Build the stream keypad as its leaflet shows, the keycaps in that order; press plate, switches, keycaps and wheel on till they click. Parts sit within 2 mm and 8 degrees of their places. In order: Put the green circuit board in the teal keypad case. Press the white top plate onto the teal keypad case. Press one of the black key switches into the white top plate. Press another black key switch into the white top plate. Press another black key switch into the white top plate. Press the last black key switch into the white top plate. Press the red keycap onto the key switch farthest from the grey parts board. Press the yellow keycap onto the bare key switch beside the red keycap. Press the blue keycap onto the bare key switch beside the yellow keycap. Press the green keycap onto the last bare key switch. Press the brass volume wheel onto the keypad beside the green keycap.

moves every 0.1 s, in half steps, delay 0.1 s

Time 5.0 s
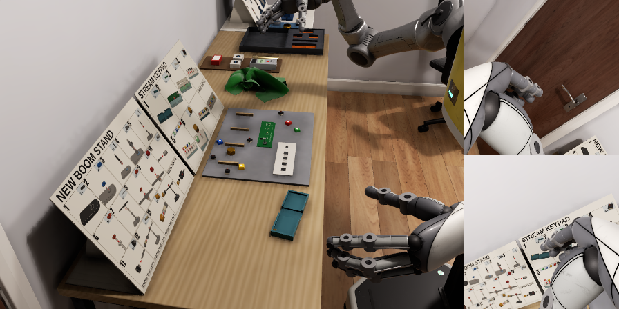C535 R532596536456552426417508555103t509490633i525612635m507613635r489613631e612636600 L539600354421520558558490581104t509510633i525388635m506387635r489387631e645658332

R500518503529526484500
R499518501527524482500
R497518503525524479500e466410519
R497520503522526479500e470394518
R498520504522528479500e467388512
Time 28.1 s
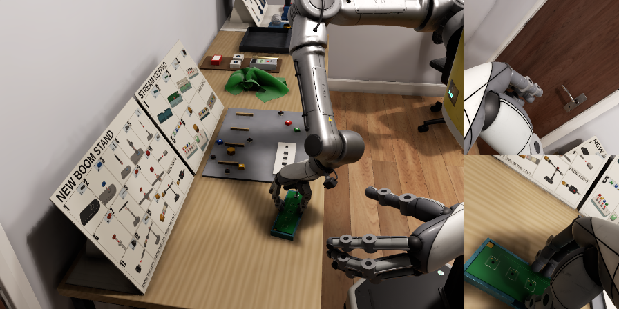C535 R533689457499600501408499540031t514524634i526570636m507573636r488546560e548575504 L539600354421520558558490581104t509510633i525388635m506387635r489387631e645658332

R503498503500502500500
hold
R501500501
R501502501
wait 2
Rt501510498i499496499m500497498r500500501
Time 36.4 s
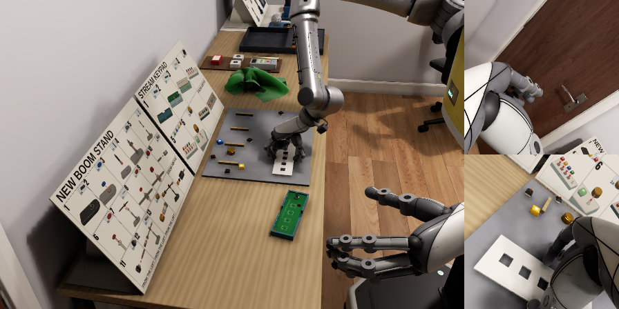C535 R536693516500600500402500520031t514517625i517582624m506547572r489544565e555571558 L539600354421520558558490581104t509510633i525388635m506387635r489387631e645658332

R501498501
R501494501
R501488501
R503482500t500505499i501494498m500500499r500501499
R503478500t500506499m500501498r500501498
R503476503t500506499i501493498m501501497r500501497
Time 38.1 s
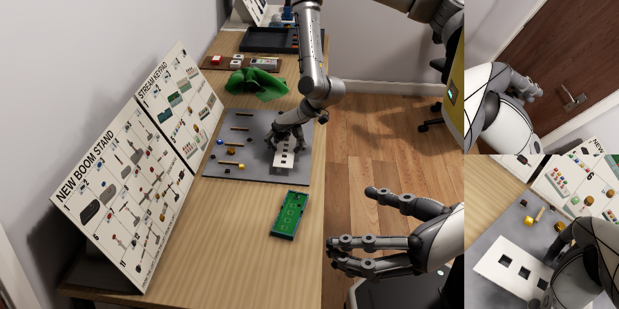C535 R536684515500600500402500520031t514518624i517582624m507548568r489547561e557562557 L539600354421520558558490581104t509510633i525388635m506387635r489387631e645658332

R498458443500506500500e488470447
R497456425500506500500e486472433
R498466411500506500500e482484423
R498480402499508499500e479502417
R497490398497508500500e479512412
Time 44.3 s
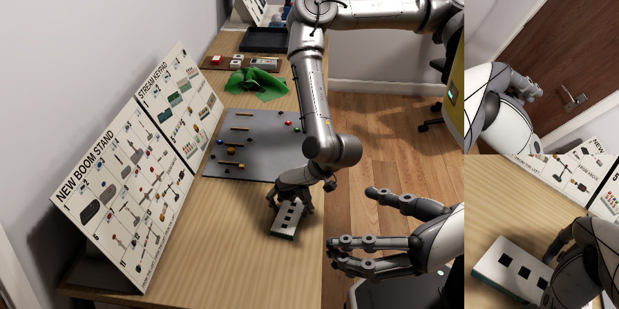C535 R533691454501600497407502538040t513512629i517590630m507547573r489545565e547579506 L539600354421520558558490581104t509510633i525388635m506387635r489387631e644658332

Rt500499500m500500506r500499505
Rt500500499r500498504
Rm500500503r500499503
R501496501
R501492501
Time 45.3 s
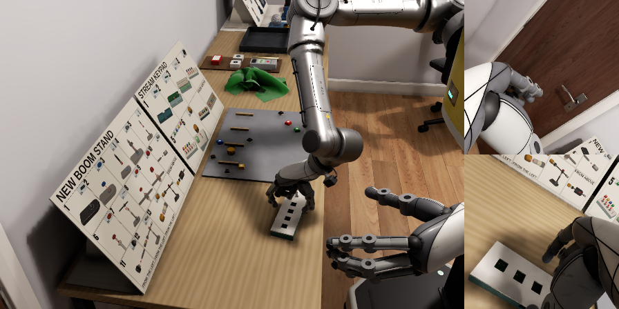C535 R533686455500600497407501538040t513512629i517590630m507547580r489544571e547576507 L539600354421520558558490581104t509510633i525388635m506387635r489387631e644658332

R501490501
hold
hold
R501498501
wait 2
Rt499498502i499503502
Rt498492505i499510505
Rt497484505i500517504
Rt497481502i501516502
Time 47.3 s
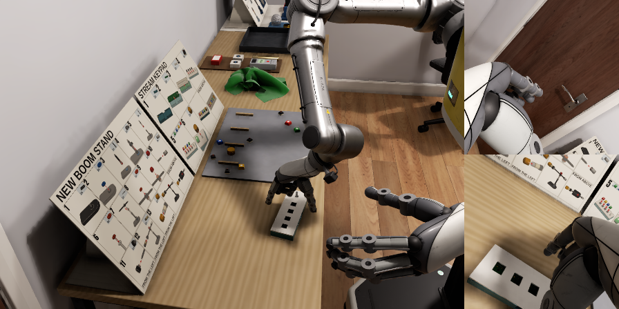C535 R532685455500600497407501538065t509494634i516605636m507547580r489544571e548574508 L539600354421520558558490581104t509510633i525388635m506387635r489387631e644658332

R481472532477494508500t502510500i500491499
R472468543469494511500t502509500i500490500
R465468553464492512500t502509500i500490500e506478605
R459474561463490513500t502510500i500490500
R452482568464490512500t502510500i500489500
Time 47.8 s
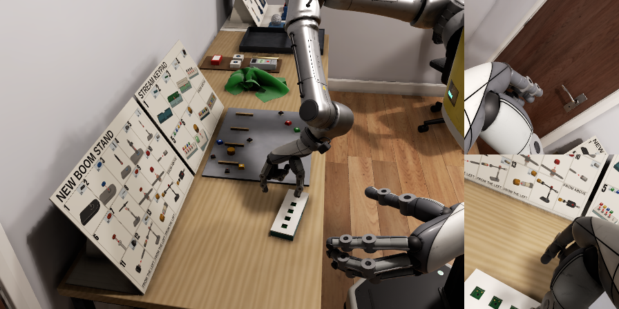C535 R526677463493597475405501533042t512510634i516589636m507547580r489544571e548568527 L539600354421520558558490581104t509510633i525388635m506387635r489387631e644658332

R442490581466490511500t502509500i500489500
R433496589470488509500t501508500i500489500
R429500593479486507500t501507500i500490500
R426504593489486503500t501508500i500495500e539516593
R427512589501486501500e528522564
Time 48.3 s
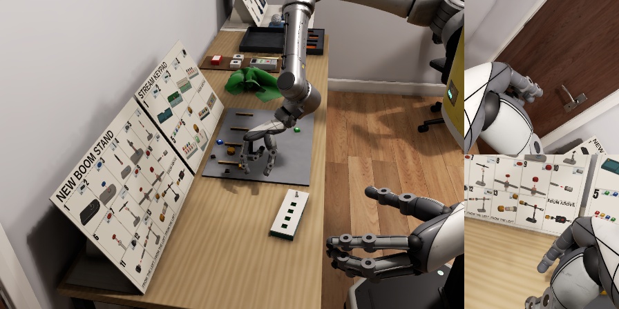C535 R508675484490585448402501520018t514525634i516571636m507547580r489544571e558571564 L539600354421520558558490581104t509510633i525388635m506387635r489387631e645658332

R430524583511488500500t500506499i501491498m500500499r500500499e513520531
R440534568516490499500t500499500i500498500m500500501r500500501e500520506
R454538553516490499500t500502500m500500501e488512481
R472534532511494500500t500504499i500498499m499500500r500500501e486510477
R488524514t501515497i502486496m500500497r500500497
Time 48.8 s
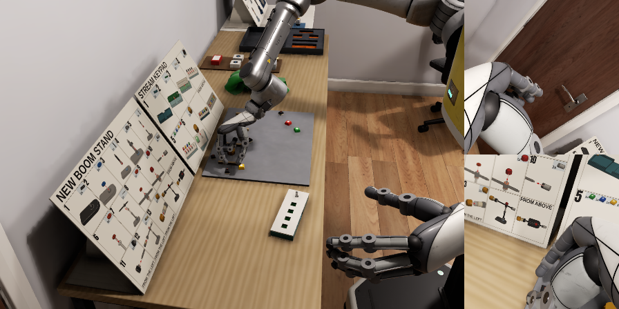C535 R494682502496590456401500511012t515529634i517568635m507547581r489543572e559575567 L539600354421520558558490581104t509510633i525388635m506387635r489387631e645658332

R500512506501500501500t500501500i499501500m500500499r500500499
R503504503t500502500i499500500
Rt499494502i499509502m500500502r500500502
Ri499505501r500500501
hold
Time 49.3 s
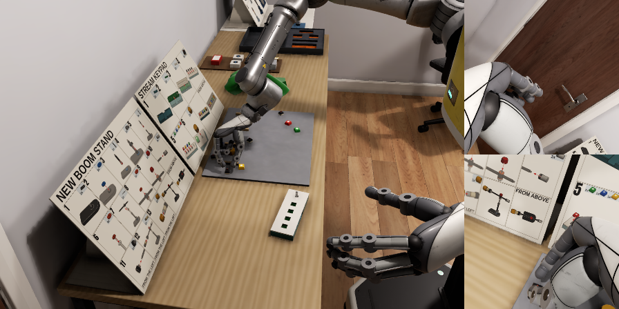C535 R492686504496590458400500509004t516535633i517564634m507547580r489543571e558577566 L539600354421520558558490581104t509510633i525388635m506387635r489387631e645658332

hold
R500504503
R496512504500498500500
R496518504e497524500
R500520503e501530507
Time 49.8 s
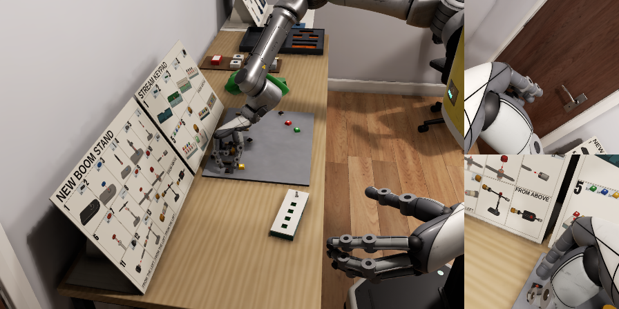C535 R492688504496591458400500509008t516533634i516568635m507547581r489543571e558579566 L539600354421520558558490581104t509510633i525388635m506387635r489387631e645658332

R503516503
R501508501
hold
R503500500
hold
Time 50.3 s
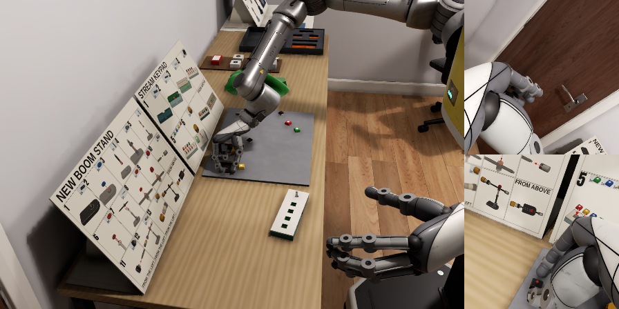C535 R491691504496591458400500509008t516533634i516568635m507547581r489543571e558582567 L539600354421520558558490581104t509510633i525388635m506387635r489387631e645658332

hold
Rt500503500i500499500
Rt501506500i500496500
hold
Rt501505500i501496500
Rt500502500i500498500
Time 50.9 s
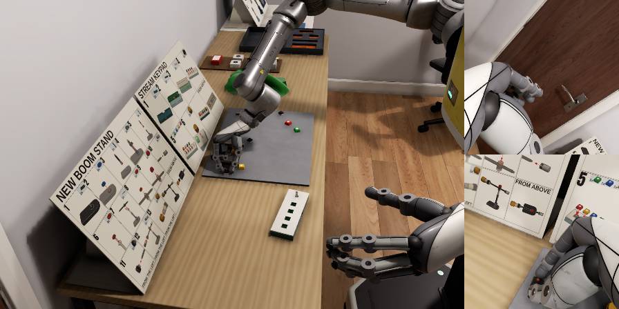C535 R492691504496591458400500509002t516538635i517565635m507547581r489543571e558582567 L539600354421520558558490581104t509510633i525388635m506387635r489387631e645658332

Rt500504499i500497499m500500499r500500499
Ri500496499m500500497r500500497
Rt501505499i501495499m500500496
Rr500500497
Rm500500497r500501497
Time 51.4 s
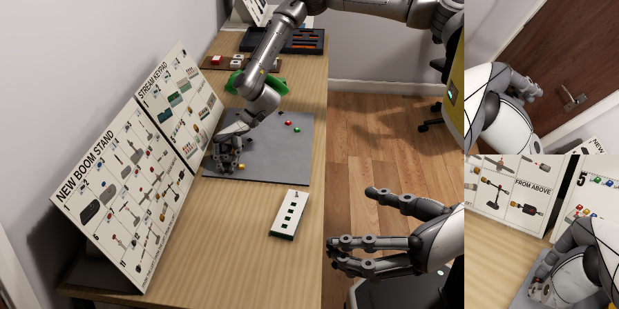C535 R492691504496591458400500509001t517538635i517564636m507547577r489544569e558582567 L539600354421520558558490581104t509510633i525388635m506387635r489387631e645658332

Rm500500497
hold
R503498503
R503494503
R501488501
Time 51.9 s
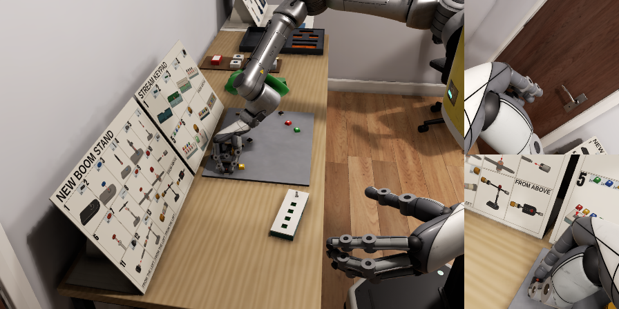C535 R492691504496591458400500509001t517539635i517564636m507547574r489544566e558582567 L539600354421520558558490581104t509510633i525388635m506387635r489387631e645658332

R501482501
R501478501
R503474503
R501478501
R503484500
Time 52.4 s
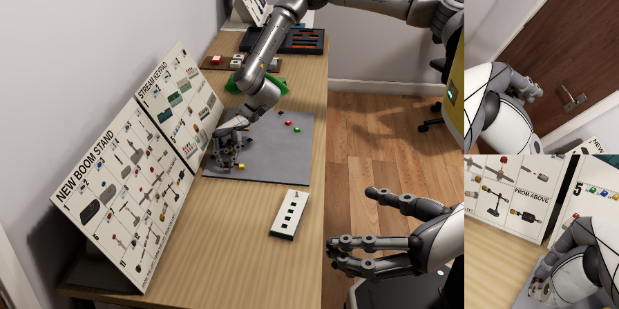C535 R491685504496591458400500509001t517539635i517564636m507547574r489544566e559577567 L539600354421520558558490581104t509510633i525388635m506387635r489387631e645658332

hold
hold
R503498503
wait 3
R504492496497500500500
R512482489494502500500
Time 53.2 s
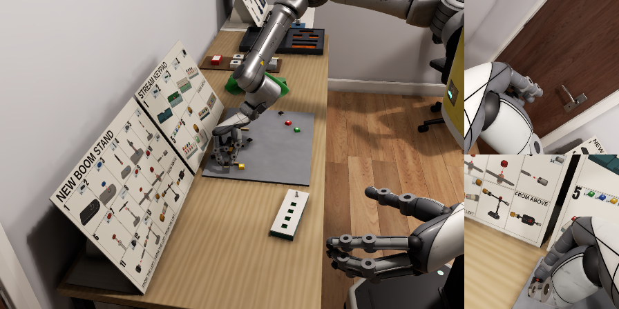C535 R492684504496591458400500509001t517539635i517564636m507547574r489544566e559576567 L539600354421520558558490581104t509510633i525388635m506387635r489387631e645658332

R520472475489504503500
R531468460483508502500
R542468443477510502500
R554470426473512504500
R560480415476514504500e511574517
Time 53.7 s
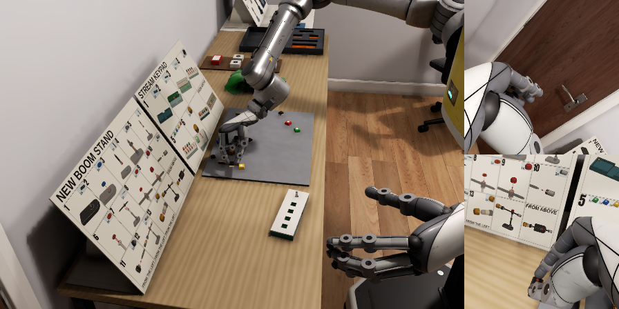C535 R497678495493585448401500514001t517539635i517564636m507547574r489545566e563581574 L539600354421520558558490581104t509510633i525388635m506387635r489387631e645658332

R563490409482514504500e496572493
R563496404489514503500e481566466
R564500402496514501500e469556441
R565502400506514500500e458546418
R565504400514514497500
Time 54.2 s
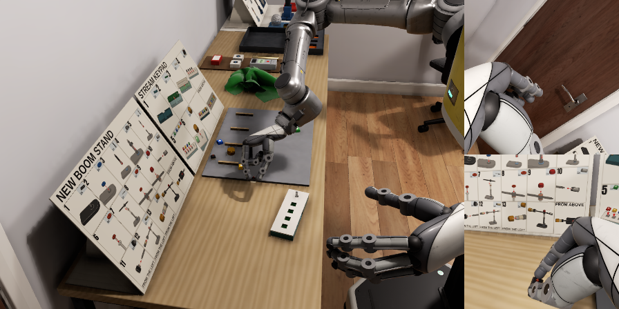C535 R514675468483578439404500528001t517539635i517564636m507547574r489545566e558599566 L539600354421520558558490581104t509510633i525388635m506387635r489387631e645658332

R562514402521512493500
R556528411524512491500
R546536426524510491500
R535538447521508493500
R520530472513506496500
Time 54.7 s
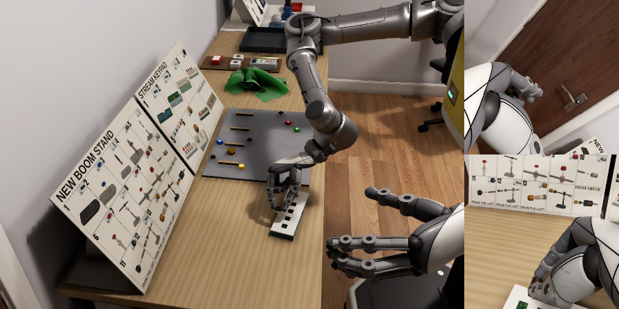C535 R527681446483588457407500538000t517539635i517563636m507547574r489545566e549607536 L539600354421520558558490581104t509510633i525388635m506387635r489387631e644658332

R509524489506504497500
R504514499
hold
hold
hold
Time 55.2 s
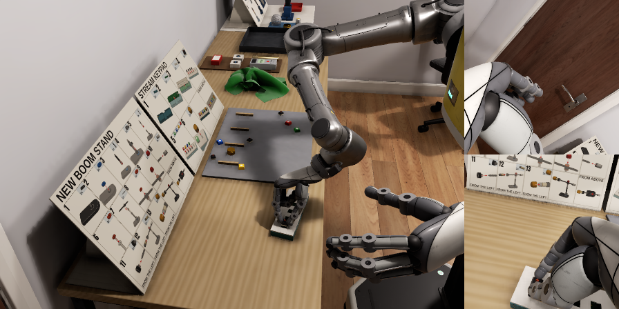C535 R529686443483590461408500540000t517539635i517563636m507547574r489545566e549609532 L539600354421520558558490581104t509510633i525388635m506387635r489387631e644658332

R500500500
hold
R500502500
R501504501
R501506501
R501504501t501505499i500496499
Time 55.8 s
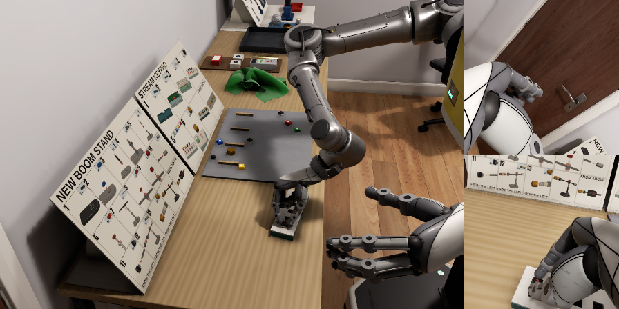C535 R528687443483590461408500540000t517539635i517563635m507547574r489545566e549610532 L539600354421520558558490581104t509510633i525388635m506387635r489387631e644658332

R501504501
R501506501
hold
hold
hold
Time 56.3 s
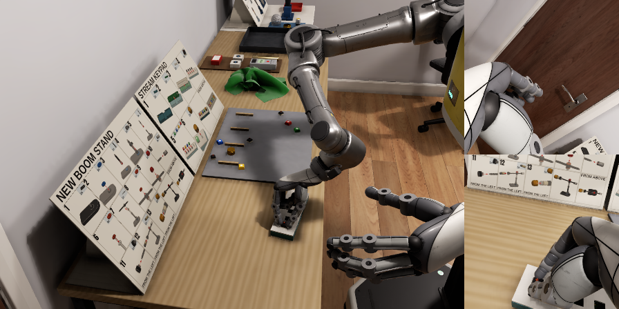C535 R528688443483590461408500540000t517540635i517563636m507547574r489545566e549610532 L539600354421520558558490581104t509510633i525388635m506387635r489387631e644658332

R501502504t500502499i500498499
R501500504t500499500i500499500
R503498503i500501500
R501494501
R501492501t500499500i500502500
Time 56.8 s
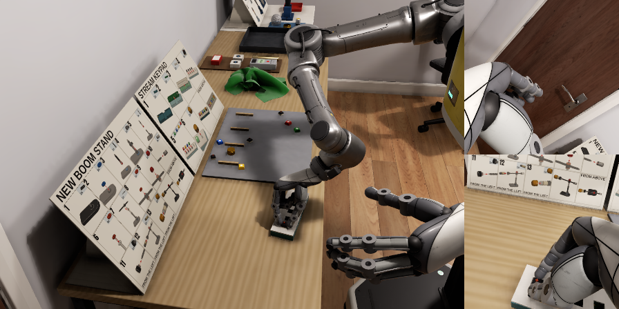C535 R528687443483590461408500540001t516538635i517564636m507547574r489545566e549610532 L539600354421520558558490581104t509510633i525388635m506387635r489387631e644658332

R501490501t500499500
Rt499496500i499504500
Rt499496500i499503500m500500502r500499502
Rm500499504r500499504
Rr500499504
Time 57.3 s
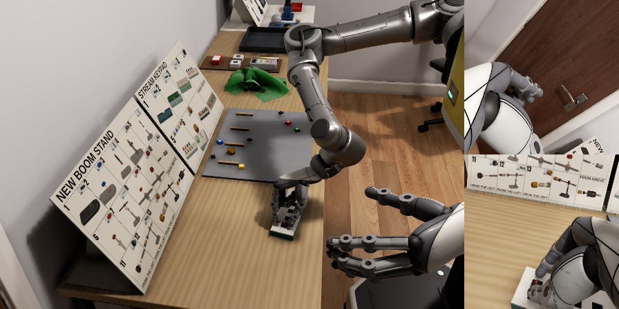C535 R528686443483590461408500540006t516534635i516567636m507547575r489544567e549609532 L539600354421520558558490581104t509510633i525388635m506387635r489387631e644658332

Rt501504500i500498500m500500504r500500503
R503496503t501507500i501495500r500500502
Ri501494500
Rt501506500i501494500
Rt501506500i500494500
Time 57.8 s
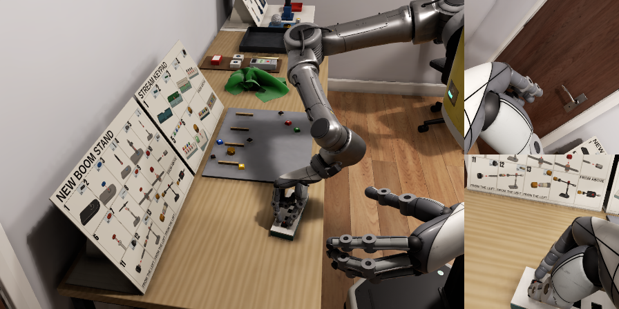C535 R528686443483590461408500540000t517540635i517563636m507547580r489543571e549609532 L539600354421520558558490581104t509510633i525388635m506387635r489387631e644658332

Rt501505500i500494500
Rt500502499
R501500501t501509497i502491497m500500499r500500499
R501504501t501509497m500500498r500500498
R503508500t501510497i501492497m500500497r500500497
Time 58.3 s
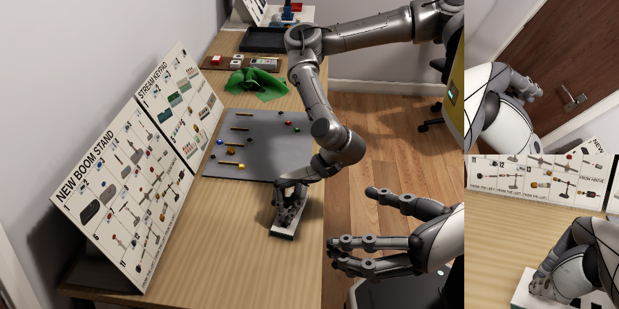C535 R528686443483590461408500540000t517544635i518557636m507547580r489543571e549609532 L539600354421520558558490581104t509510633i525388635m506387635r489387631e644658332

R503512500t501509498m500500497
R501516501t501509498r500501498
R501520501t500508498
R501524501t501508497
R500526500t501508497
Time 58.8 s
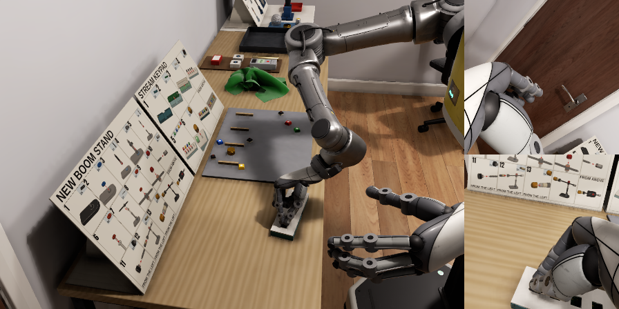C535 R528687443483590460408500540000t518546635i518557636m507547576r489544568e549610532 L540600354421520558558490581104t509510633i525388635m506387635r489387631e644658332

R500524500t501508497
Rt501508497i501492497
R501512499
R501504499
R500496497
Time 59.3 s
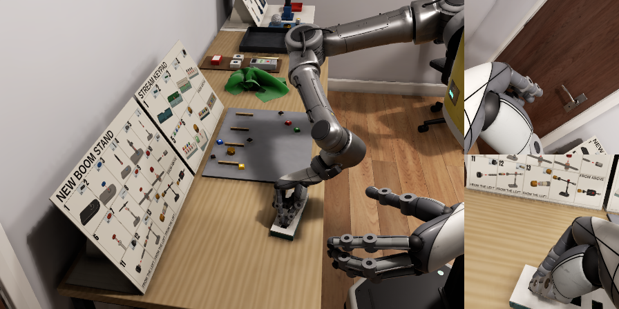C535 R528687444483590461408500540000t518546634i518557635m507547576r489544567e549610532 L539600354421520558558490581104t509510633i525388635m506387635r489387631e644658332

R501486499
R503478500t501508498
R501476501t501508498i501493498
R503480503t501509497i502491497
R503488503t501511496i502489496m500500499r500500499
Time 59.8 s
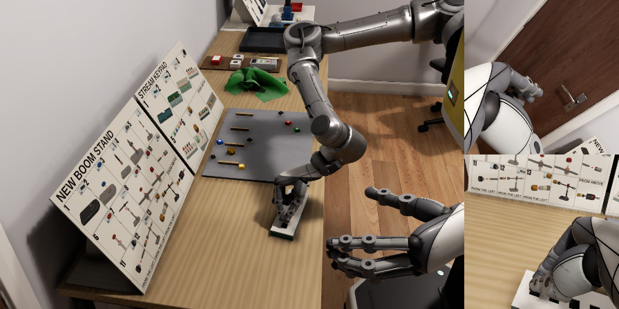C535 R528683443483590461408500540000t518546635i518557636m507547576r489544567e549608532 L539600354421520558558490581104t509510633i525388635m506387635r489387631e644658332

R501494501t501511496
Rt501513495i502487495m500500499
Rt501514495i502485495m500500499r500500499
Rt502515494i503484494m500500499
R501496504t502515494m500500499
R498490507499502501500t500509496i501490496m500500501r500500501
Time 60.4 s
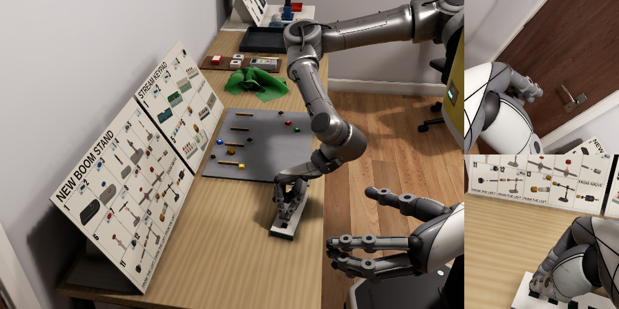C535 R528682443483590461408500540000t518546634i519556636m507547574r489544566e549607532 L539600354421520558558490581104t509510633i525388635m506387635r489387631e644658332

R495482513497506503500t499496499i498502499m500500504r500499503
R487476529493512504500t498487500i497512500m500500506r500499505
R476472548487516507500t498488500i498512500
R465476567483522508500
R459480581481528509500r500500501
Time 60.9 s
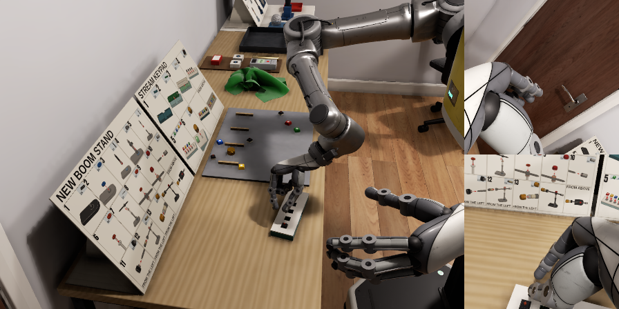C535 R525678449477588458412500547004t516536634i517565636m507547580r489543570e549605538 L539600354421520558558490581104t509510633i525388635m506387635r489387631e644658332

R453488589483530511500
R448492591484532512500t500499500
R447496592488532511500
R450500592494532508500
R448500591497532506500
